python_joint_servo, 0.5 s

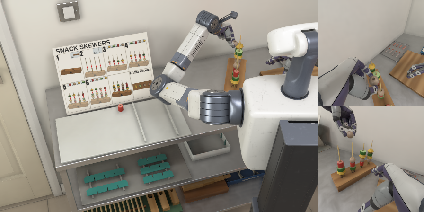R joints 74 56 -85 115 -117 36 -124, 535 -93 153, -3 48 -88, 94 32 14, 96, tips 15 -12 123, 21 106 124, 4 106 125, -13 107 122, -28 104 102. L joints 56 31 -34 98 61 -80 42, 615 94 248, -9 -50 -86, -98 19 -1, 11, tips 15 -29 124, 15 -66 125, 7 -44 67, -10 -41 60, -21 -40 54. Torso joints 729. Base. Camera -840 372 1261, 72 3 -69, 2 -100 -1
right.servo_j([1.291, 0.980, -1.475, 2.012, -2.049, 0.633, -2.160])
right.gripper.move(0.096)
right.move_thumb(0.015, -0.012, 0.123)
right.move_index(0.021, 0.106, 0.124)
right.move_middle(0.004, 0.106, 0.125)
right.move_ring(-0.013, 0.107, 0.122)
right.move_little(-0.028, 0.104, 0.102)
left.servo_j([0.976, 0.535, -0.590, 1.712, 1.073, -1.389, 0.737])
left.gripper.move(0.011)
left.move_thumb(0.015, -0.029, 0.124)
left.move_index(0.015, -0.066, 0.125)
left.move_middle(0.007, -0.044, 0.067)
left.move_ring(-0.010, -0.041, 0.060)
left.move_little(-0.021, -0.040, 0.054)
torso.move(0.729)
base.move(0.000, 0.000, 0.000)

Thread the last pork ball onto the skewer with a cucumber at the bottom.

left.servo_j([0.979, 0.524, -0.599, 1.720, 1.061, -1.395, 0.756])
left.gripper.move(0.000)
left.move_thumb(0.016, -0.034, 0.123)
left.move_index(0.016, -0.060, 0.124)
left.move_middle(0.007, -0.044, 0.066)
left.move_little(-0.021, -0.041, 0.054)
